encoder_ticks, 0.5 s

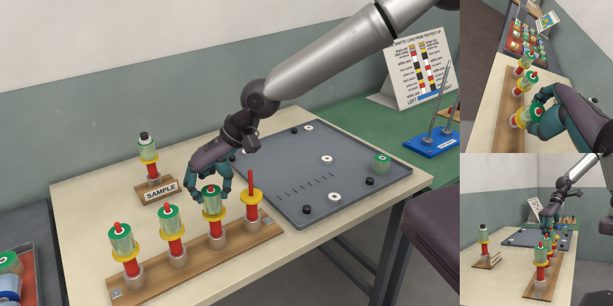R joints -59 32 9 92 14 21 -26, 265 547 163, -1 0 -100, 18 98 0, 36, tips 15 21 124, 24 71 125, 6 72 125, -10 43 56, -22 42 51. Torso joints 630. Base. Camera -308 597 628, 83 -14 -53, -21 -97 -7
1381,2408,2147,3095,2205,2291,1749,36,15,21,124,24,71,125,6,72,125,-10,43,56,-22,42,51,630,0,0,2048

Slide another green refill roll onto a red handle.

1377,2415,2144,3102,2205,2277,1754,34,15,20,124,24,72,125,6,73,125,-10,43,56,-21,41,52,630,0,0,2048
